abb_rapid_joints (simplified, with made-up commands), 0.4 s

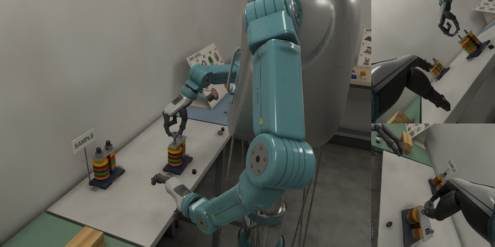R joints 21 22 -60 111 13 -66 26, 345 -10 165, 0 0 -100, 77 64 0, 12, tips 15 28 124, 15 66 125, 6 44 63. L joints -20 48 -40 86 35 37 -5, 274 250 82, 55 -33 -77, -66 40 -64, 96, tips 15 12 123, 21 -106 124, 4 -106 125. Torso joints 503. Base. Camera -36 970 710, 30 -85 -44, -94 -33 0
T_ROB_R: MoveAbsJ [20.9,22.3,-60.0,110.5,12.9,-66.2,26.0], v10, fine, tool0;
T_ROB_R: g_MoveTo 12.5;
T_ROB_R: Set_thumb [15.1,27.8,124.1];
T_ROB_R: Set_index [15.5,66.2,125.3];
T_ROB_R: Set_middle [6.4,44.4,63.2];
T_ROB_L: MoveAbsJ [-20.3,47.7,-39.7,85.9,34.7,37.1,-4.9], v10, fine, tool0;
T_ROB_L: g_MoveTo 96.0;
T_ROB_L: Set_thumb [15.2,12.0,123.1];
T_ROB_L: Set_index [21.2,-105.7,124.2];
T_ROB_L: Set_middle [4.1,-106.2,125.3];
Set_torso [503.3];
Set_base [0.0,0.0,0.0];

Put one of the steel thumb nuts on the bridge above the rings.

T_ROB_R: MoveAbsJ [20.8,23.7,-59.4,109.6,14.0,-64.2,25.2], v40, fine, tool0;
T_ROB_R: g_MoveTo 0.0;
T_ROB_R: Set_thumb [16.2,36.2,122.5];
T_ROB_R: Set_index [16.5,58.2,123.5];
T_ROB_R: Set_middle [6.4,44.4,63.1];
Set_base [-0.1,0.1,0.0];
